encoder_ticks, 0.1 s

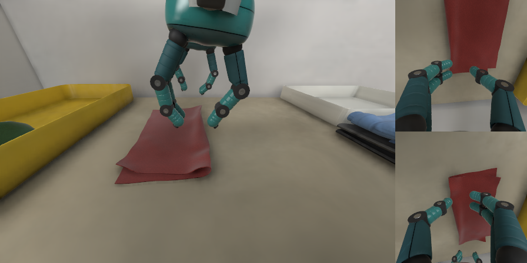R joints 113 47 -76 122 91 -79 10, 373 2 84, 0 13 -99, 0 99 13, 32, tips 0 -25 145, 12 24 147, -12 24 147. L joints 115 29 -76 65 88 -96 -29, 579 12 84, 0 13 -99, 0 99 13, 32, tips 0 25 145, 12 -24 147, -12 -24 146. Torso joints 387. Base. Head 0 29. Camera 187 0 159, 88 0 -48, 0 -100 0
3337,2579,1179,3436,3087,1148,2167,32,0,-25,145,12,24,147,-12,24,147,3361,2376,1184,2788,3053,955,1714,32,0,25,145,12,-24,147,-12,-24,146,387,0,0,2048,2049,2374

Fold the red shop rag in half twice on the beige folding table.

3396,2513,1159,3376,3128,1114,2180,32,0,-25,145,12,25,146,-12,24,146,3347,2440,1215,2849,3069,974,1717,32,0,25,145,12,-24,147,-12,-25,146,385,0,0,2048,2049,2375
